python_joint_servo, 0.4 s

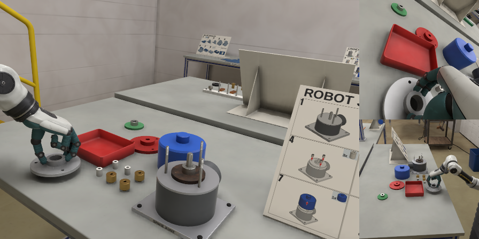R joints 6 9 126 -3 -94 20, 426 -291 41, 0 1 -100, 95 -32 0, 38, tips 15 20 124, 24 73 126, 6 73 125, -10 43 56, -22 42 51. Torso joints 335. Base. Camera 79 -900 387, 77 54 -33, 60 -80 8
arm.servo_j([0.099, 0.165, 2.193, -0.049, -1.640, 0.348])
arm.gripper.move(0.038)
arm.move_thumb(0.015, 0.020, 0.124)
arm.move_index(0.024, 0.073, 0.126)
arm.move_middle(0.006, 0.073, 0.125)
arm.move_ring(-0.010, 0.043, 0.056)
arm.move_little(-0.022, 0.042, 0.051)
torso.move(0.335)
base.move(0.000, 0.000, 0.000)

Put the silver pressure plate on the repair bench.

arm.servo_j([0.088, 0.162, 2.185, -0.052, -1.622, 0.349])
arm.gripper.move(0.023)
arm.move_thumb(0.017, 0.049, 0.117)
arm.move_index(0.022, 0.057, 0.122)
arm.move_middle(0.006, 0.060, 0.121)
arm.move_ring(-0.011, 0.042, 0.056)
arm.move_little(-0.021, 0.041, 0.052)
